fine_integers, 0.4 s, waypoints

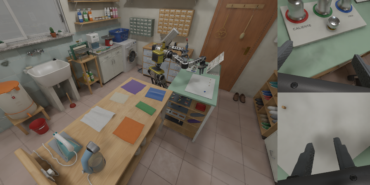R 223 -620 985, -3 -26 -97, -99 11 0, 37. L 519 -142 952, -11 -77 -63, -99 14 0, 110. Base. Camera -1332 -1322 1797, 44 64 -63, 83 -56 1
22252,-61955,98459,19597,-21821,2587,3678,51913,-14174,95174,15472,-17904,7385,11000,0,0,0

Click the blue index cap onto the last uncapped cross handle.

12712,-73166,96477,19298,-21971,2686,3678,51917,-14182,95168,15476,-17906,7382,11000,-4,0,1
